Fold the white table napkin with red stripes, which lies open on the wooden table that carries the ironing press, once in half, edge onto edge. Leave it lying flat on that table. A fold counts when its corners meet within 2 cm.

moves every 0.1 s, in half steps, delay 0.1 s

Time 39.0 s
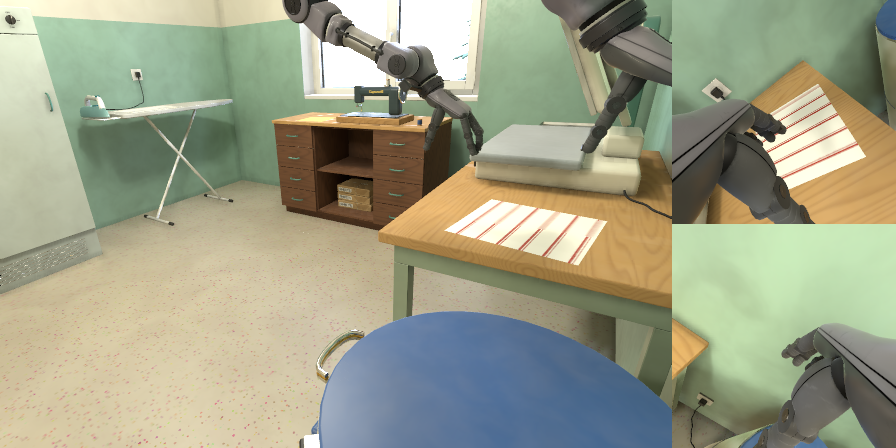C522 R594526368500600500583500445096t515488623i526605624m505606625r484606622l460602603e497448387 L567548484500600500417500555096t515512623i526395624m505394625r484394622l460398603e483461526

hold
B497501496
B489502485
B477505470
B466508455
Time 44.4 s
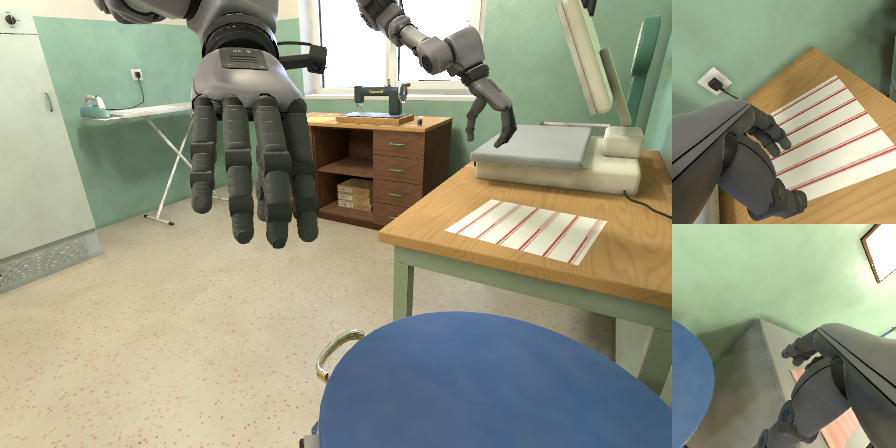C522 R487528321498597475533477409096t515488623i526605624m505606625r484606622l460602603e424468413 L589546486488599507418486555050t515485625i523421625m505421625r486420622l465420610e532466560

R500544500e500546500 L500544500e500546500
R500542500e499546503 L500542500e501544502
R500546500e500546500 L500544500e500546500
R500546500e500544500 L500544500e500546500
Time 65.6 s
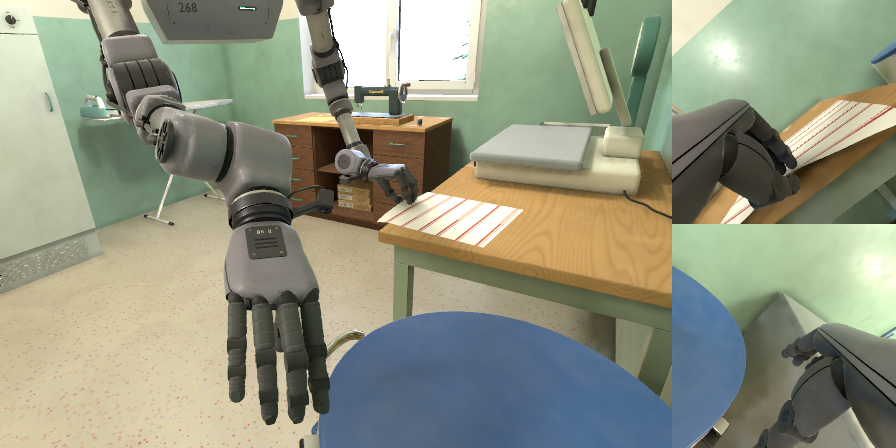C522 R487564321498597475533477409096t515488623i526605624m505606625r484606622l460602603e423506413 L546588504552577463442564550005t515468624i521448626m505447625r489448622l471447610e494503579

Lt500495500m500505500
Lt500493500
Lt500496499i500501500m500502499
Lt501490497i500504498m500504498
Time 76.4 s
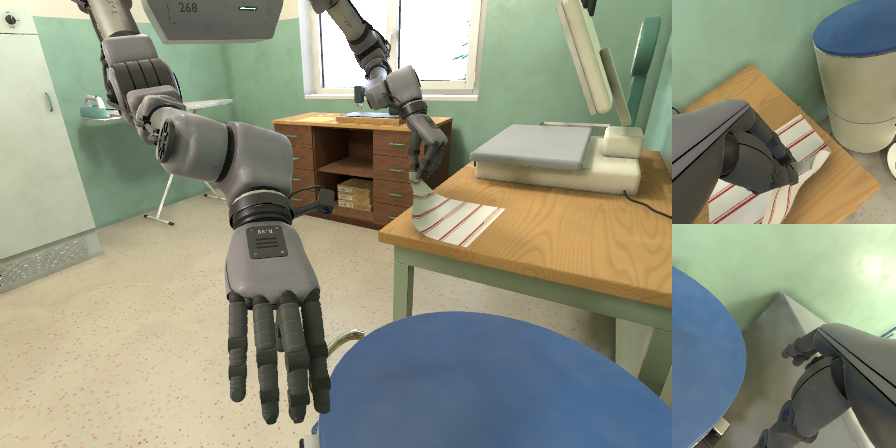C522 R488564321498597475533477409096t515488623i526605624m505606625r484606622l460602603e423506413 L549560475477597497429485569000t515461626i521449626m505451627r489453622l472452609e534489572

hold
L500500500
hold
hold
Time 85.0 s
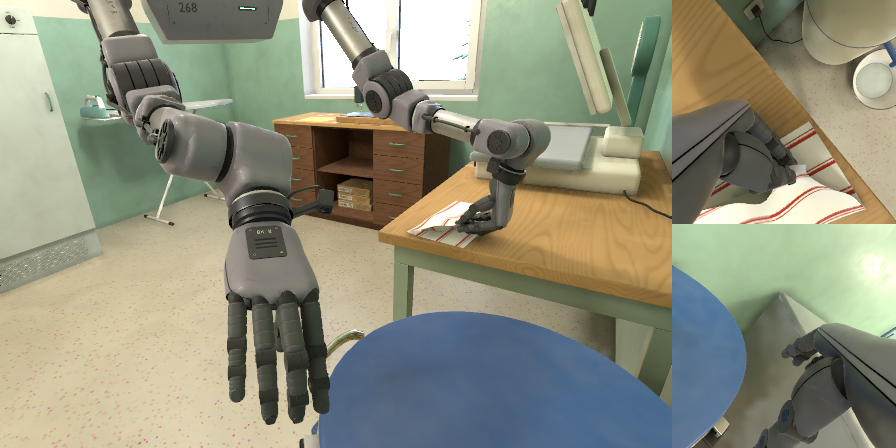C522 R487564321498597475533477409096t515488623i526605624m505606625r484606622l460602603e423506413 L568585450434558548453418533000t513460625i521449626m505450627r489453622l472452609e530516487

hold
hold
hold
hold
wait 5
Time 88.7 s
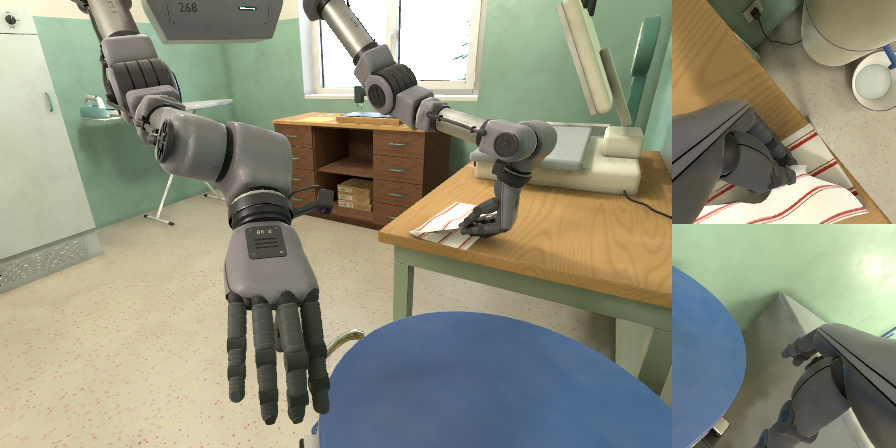C522 R487564321498597475533477409096t515488623i526605624m505606625r484606622l460602603e423506413 L569585447434557549453418533000t513460625i521449626m505451627r489453622l472452609e531513481

hold
hold
hold
hold
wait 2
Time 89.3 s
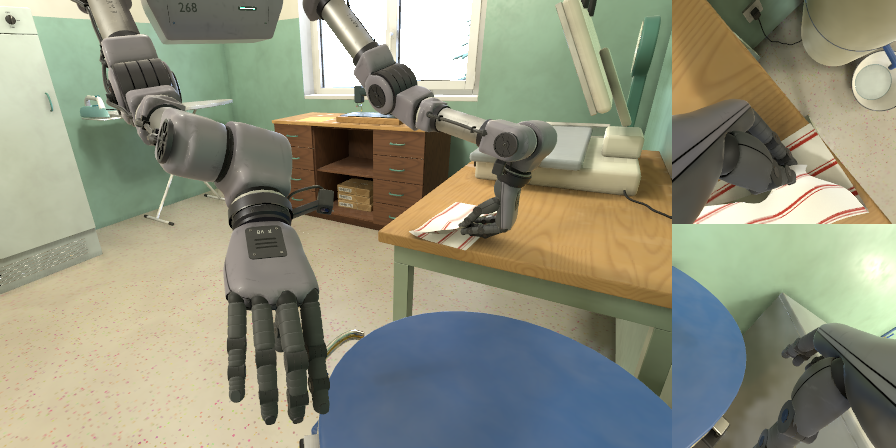C522 R487564321498597475533477409096t515488623i526605624m505606625r484606622l460602603e423506413 L569585447434557549453418533000t513460625i521449626m505451627r489453622l472452609e531513481

hold
hold
hold
hold
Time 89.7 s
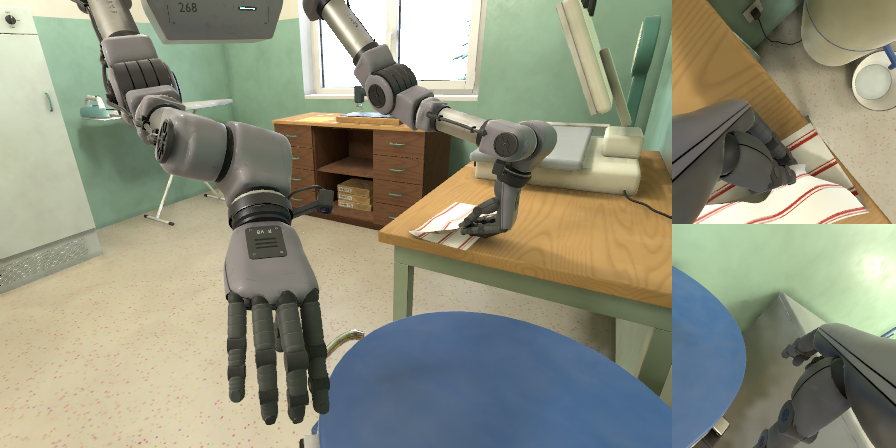C522 R487564321498597475533477409096t515488623i526605624m505606625r484606622l460602603e423506413 L569585447434557549453418533000t513460625i521449626m505451627r489453622l472452609e531513481

hold
hold
hold
Lt503485495i499508497m500505497l500499500
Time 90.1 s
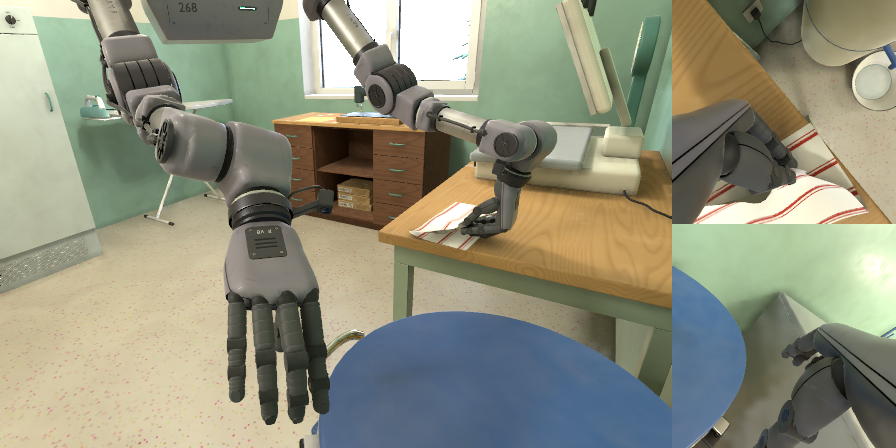C522 R487564321498597475533477409096t515488623i526605624m505606625r484606622l460602603e423506413 L569585447434557549453418533000t513460625i521449626m505451627r489453622l472452609e531513481

Lt503493497i500502499m500499498r499494500l499494501
Lt502505499i501489501m500489499r499488500l498489501
Lt502511499i501486500m500489498r499485501l496481501
Lt502512499i501490498m500487499r499491500l497488500
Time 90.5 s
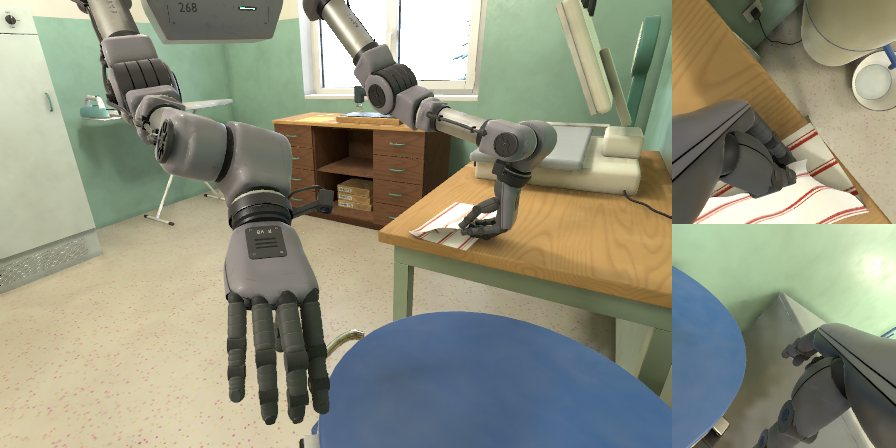C522 R487564321498597475533477409096t515488623i526605624m505606625r484606622l460602603e423506413 L569585447434557549453418533006t515463624i521442626m505442625r488442622l469441610e531513481

Lt501509500i501492499m500492500r499492500
Lt500503500l500498499
Lm500495502
Lm500494501
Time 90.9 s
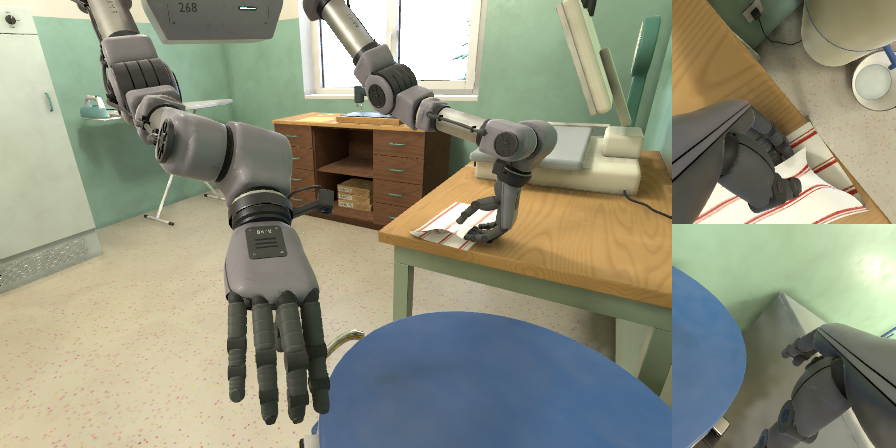C522 R487564321498597475533477409096t515488623i526605624m505606625r484606622l460602603e423506413 L569585447434557549453418533020t515472624i522435625m505438624r488435622l468434609e531513481

Lm500494501
L500502500m500493501
L501502495m500493502
L505500488499502498500m500492503
L508498479m500491503
L511498475
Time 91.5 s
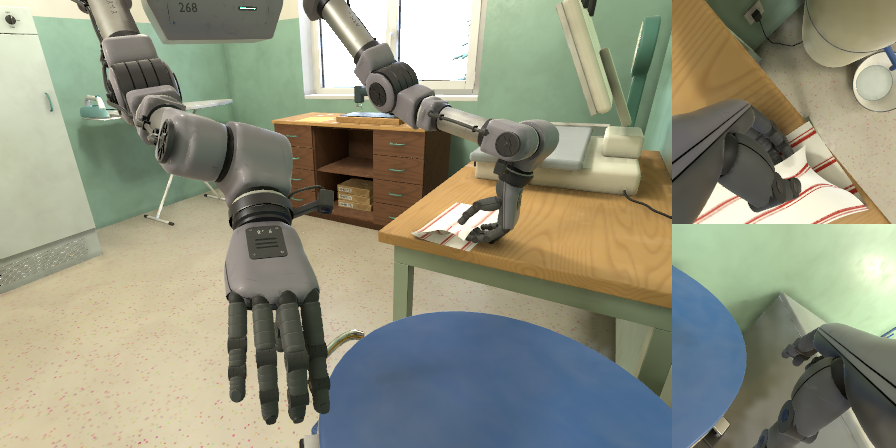C522 R488564321498597475533477409096t515488623i526605624m505606625r484606622l460602603e423506413 L570585445435558549453418533021t515472624i522435625m505437625r488434622l468433609e531512480

L512498472m500492502
L515494470
L520488470497500499500
L523480472495502496500
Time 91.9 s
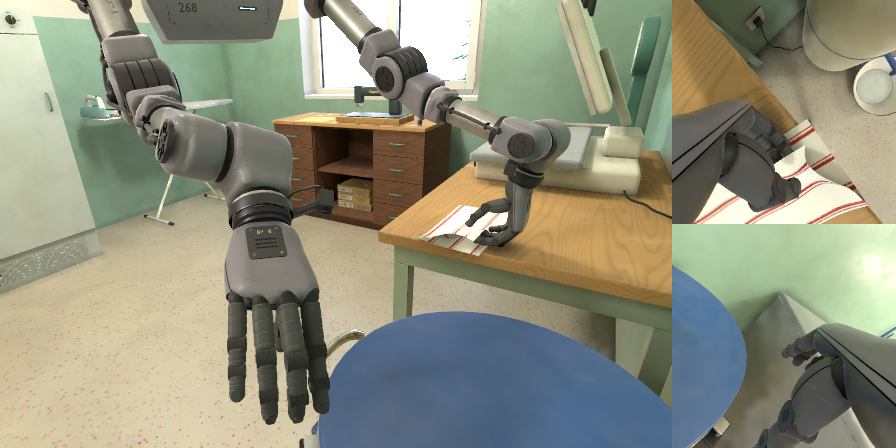C522 R487564321498597475533477409096t515488623i526605624m505606625r484606622l460602603e423506413 L573584440434558549453418533024t515472624i522435625m505432626r488434622l468433609e534504471

L525472483494506490500m500501500
L521466492494508485500m500505499
L516462500493508483500
L516448504491510480500m500504499
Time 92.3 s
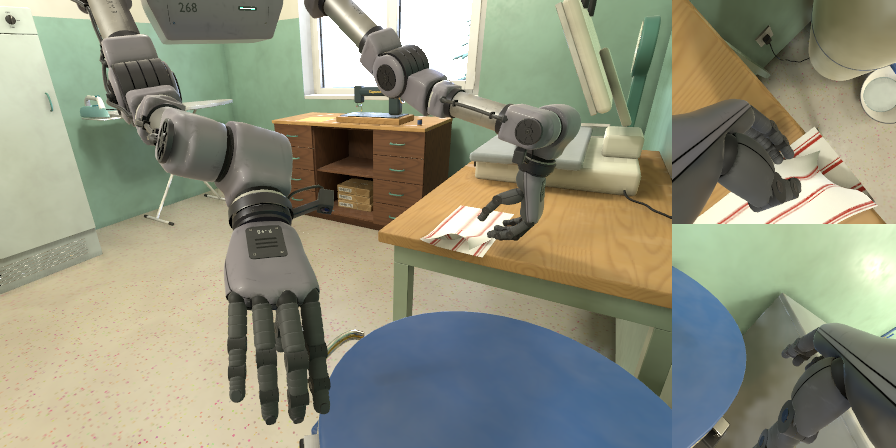C522 R487564321498597475533477409096t515488623i526605624m505606625r484606622l460602603e423506413 L578577436443566549447425540023t515472624i522435625m505433626r488434622l468433609e534506473

L517436513489512477500
L514428524487514473500
L512424532484514472500
L509430532485514474500
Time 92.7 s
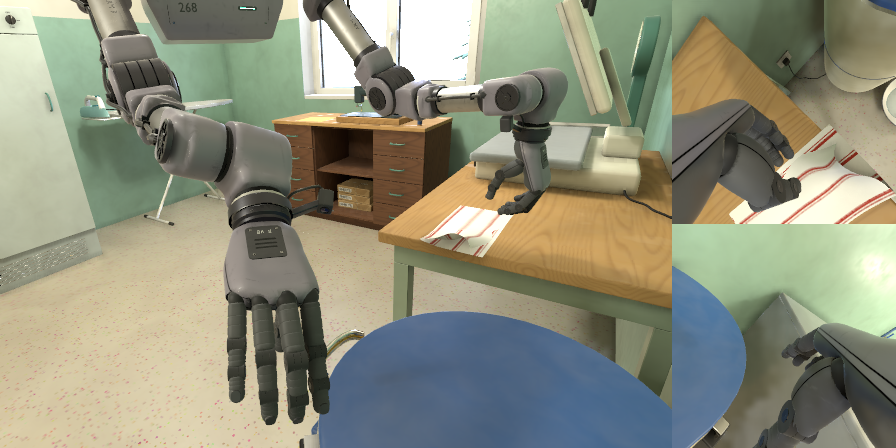C522 R487564321498597475533477409096t515488623i526605624m505606625r484606622l460602603e423506413 L582565439458578547440438550022t515472624i522435625m505434626r488434622l468433609e532514485

L506444526488510479500
L502464515493506488500
L500484507
hold
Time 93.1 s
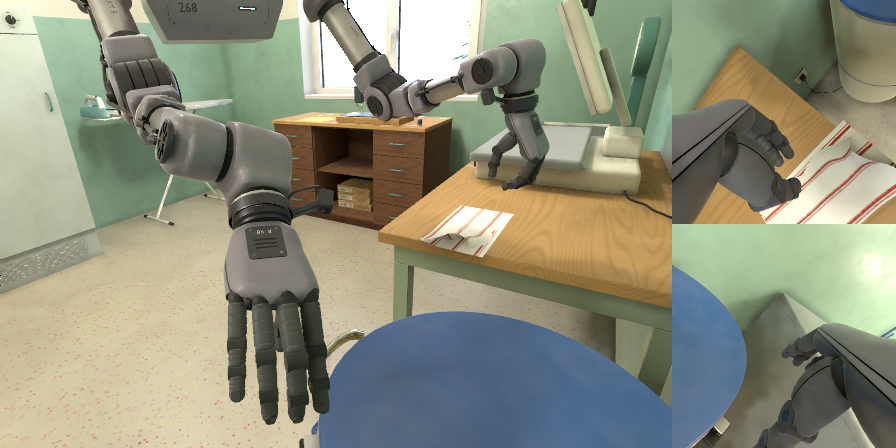C522 R487564321498597475533477409096t515488623i526605624m505606625r484606622l460602603e423506413 L583556443472586542436450558022t515472624i522435625m505435626r488434622l468433609e532518498

hold
L499502503t500501500m500501500r500502500
L498506520498502501500t500497500i500504500m500505500r500505499l501504500
L497514543496504500500t500496500i500505500l501505500
L496526572495506499500r500503500
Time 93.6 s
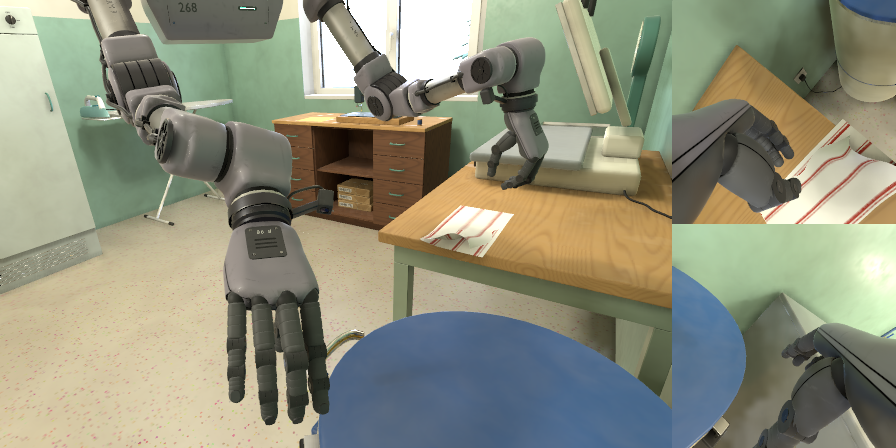C522 R487564321498597475533477409096t515488623i526605624m505606625r484606622l460602603e423506413 L583556445472586542436450559021t515472624i522435625m505436626r488436622l468434609e532519501

L495534591493506500500t500499500i500501500
L492538602493506500500t501495499i500503499m500502499
L492540602491508501500t500499500i500501500m500500499
L491544600488510500500t500498500i500502500m500501500
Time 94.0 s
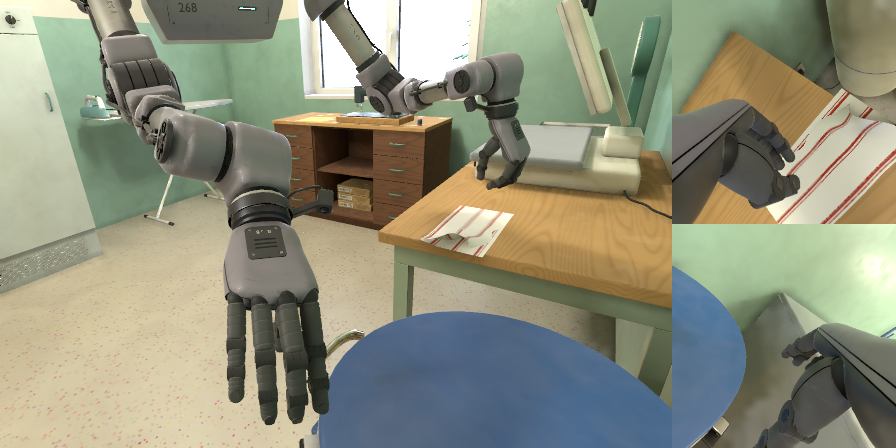C522 R488564321498597475533477409096t515488623i526605624m505606625r484606622l460602603e423506413 L582563464475588540439454564011t515466624i522440625m505440625r488439622l469438609e536514533

L490548598487510498500t500495499i500503500m500501500
L491554591486512499500t500501500i500499500m500499500
L491562584484514500500m500499500
L494564561486512499500t500503501
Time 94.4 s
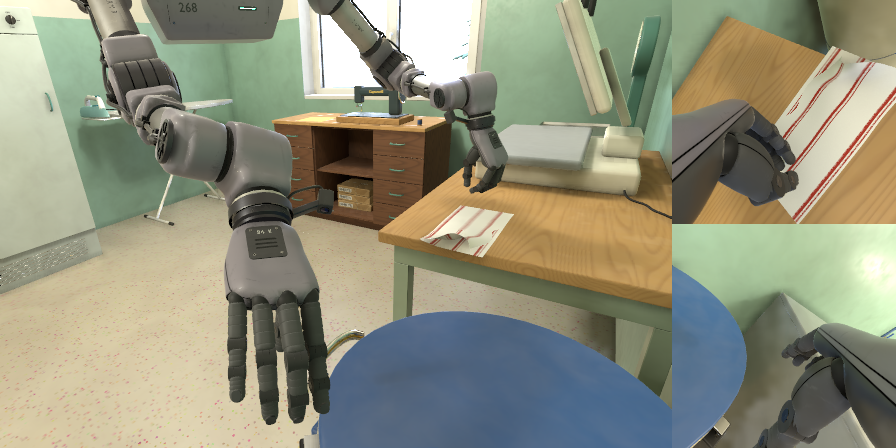C522 R488564321498597475533477409096t515488623i526605624m505606625r484606622l460602603e423506413 L580572481478591535444459572007t515464623i521442625m505441625r488439622l469438609e540502553

L496564541487510498500
L498552520
L500532507
L501514502
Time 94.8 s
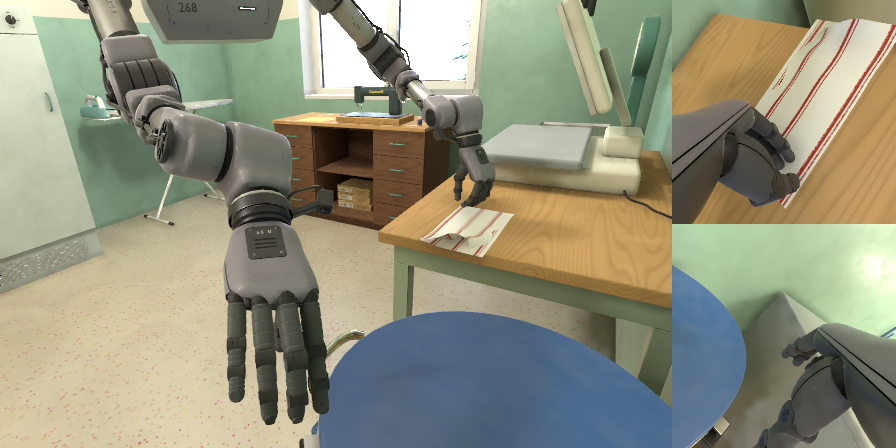C522 R487564321498597475533477409096t515488623i526605624m505606625r484606622l460602603e423506413 L579585490481594528449466579012t515467624i522440625m505439625r488439622l469438609e537499560

hold
hold
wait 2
L500502500
hold
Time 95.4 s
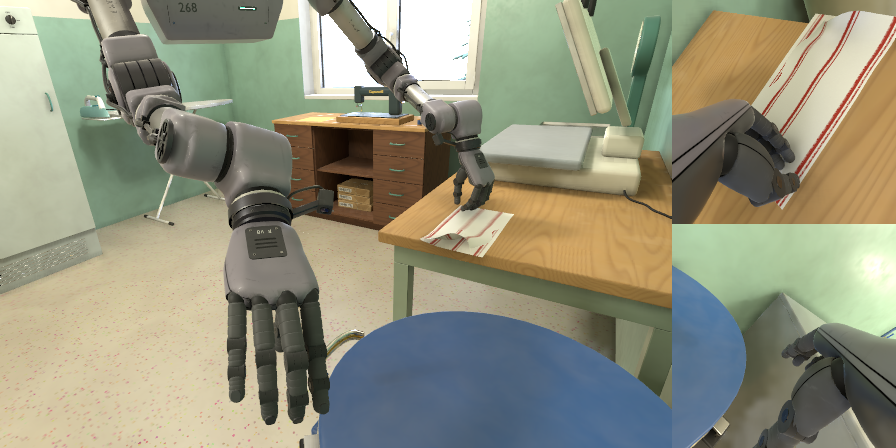C522 R487564321498597475533477409096t515488623i526605624m505606625r484606622l460602603e423506413 L580586490481594528449466579012t515467624i522439625m505439625r488439622l469438609e536501559

L500502500
L501502502
L500504504
L501504509
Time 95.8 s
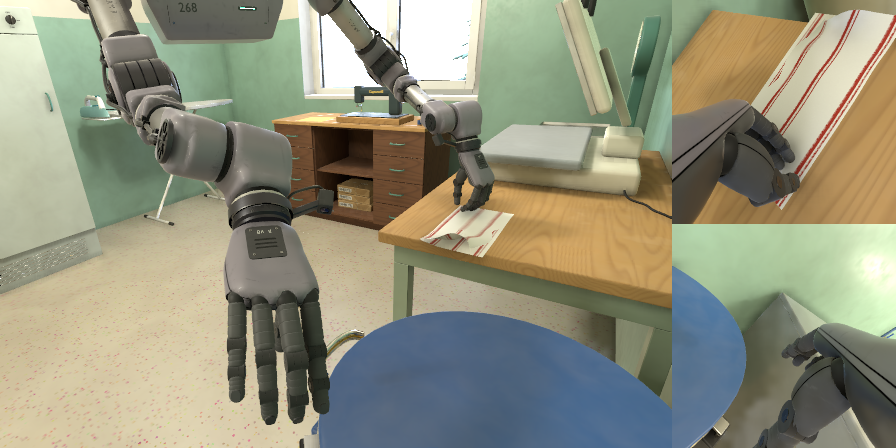C522 R487564321498597475533477409096t515488623i526605624m505606625r484606622l460602603e423506413 L580587491481594528449466579012t515467624i522439625m505439625r488439622l469438609e535501559

L500504512
L502502515
L503502517
L503502517
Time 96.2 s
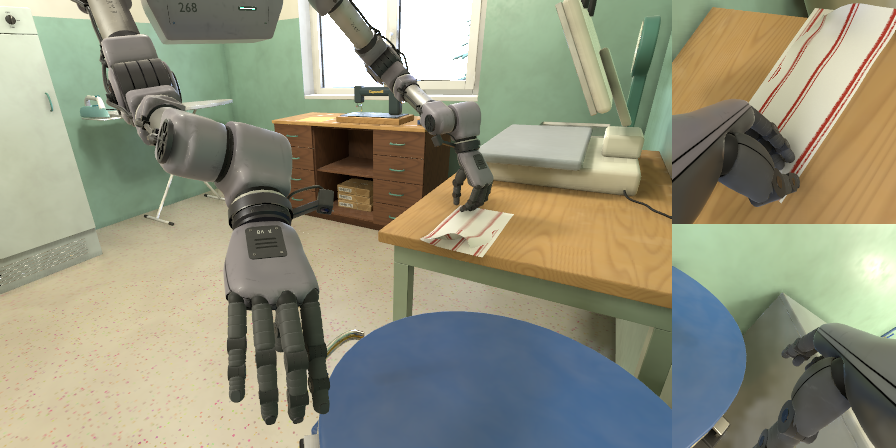C522 R487564321498597475533477409096t515488623i526605624m505606625r484606622l460602603e423506413 L580588493481594528449466579012t515467624i522439625m505439625r488439622l469438609e536499561

L503502517
L501502518
L501502518
L503500517
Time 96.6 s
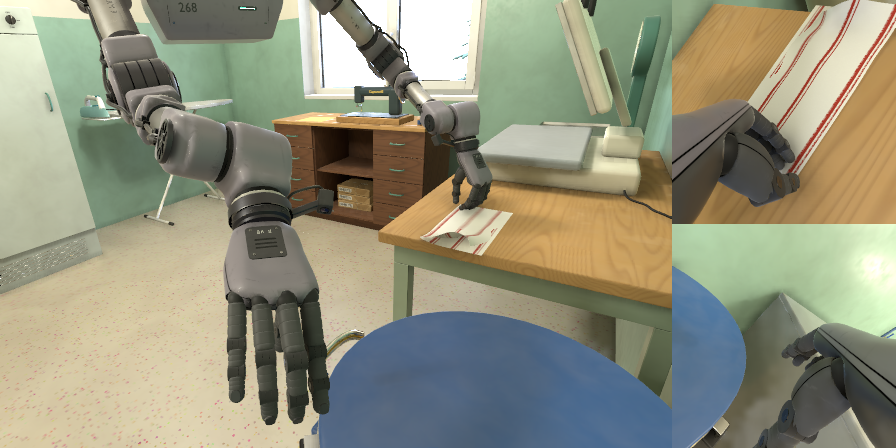C522 R487564321498597475533477409096t515488623i526605624m505606625r484606622l460602603e423506413 L580588496481594528449466579012t515467624i522440625m505439625r488439622l469438609e537497562

L503500517
L503500517
L502500515i500499501
L502500515
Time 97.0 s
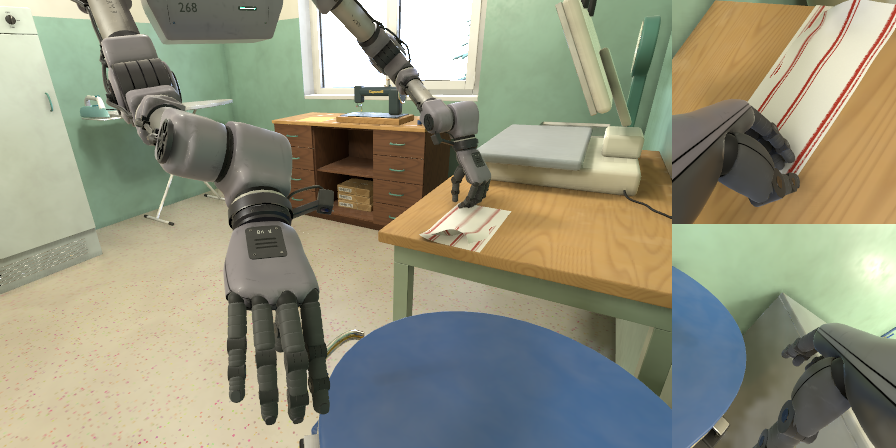C522 R488564321498597475533477409096t515488623i526605624m505606625r484606622l460602603e423506413 L581588500481594528449466579012t515467624i522440625m505439625r488439622l469438609e538493564

L503500517
L503502517
L503502517
L502500515i500499500
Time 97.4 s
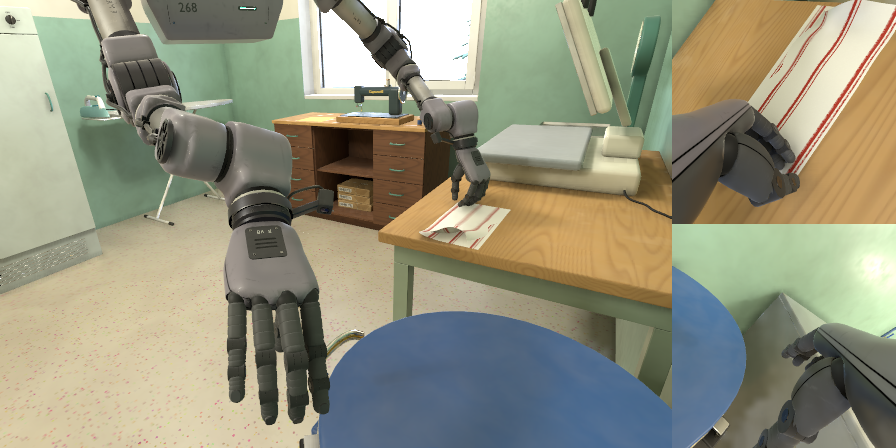C522 R488564321498597475533477409096t515488623i526605624m505606625r484606622l460602603e423506413 L581588503481594528449466579012t515467624i522440626m505439625r488439622l469438609e540490566

L503500517
L503498517
L503498512
L501500509
